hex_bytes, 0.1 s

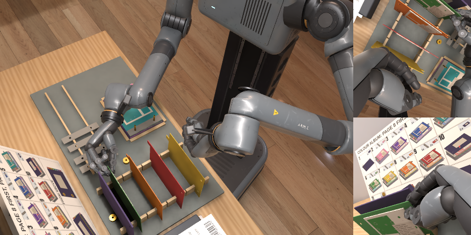R -118 980 482, 40 34 -85, -89 -5 -44, 0, tips 16 41 123, 24 53 125, 6 53 124, -13 40 61. L 86 834 537, -30 36 88, 5 -92 39, 5, tips 17 -36 124, 24 -58 124, 6 -58 124, -14 -58 121. Camera 1091, 5 83 56, 100 -6 0

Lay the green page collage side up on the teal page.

8118017FA800800800FFF8008008008008008008008008008008067F4800800800800800800F17800800800800800800800800800800800800
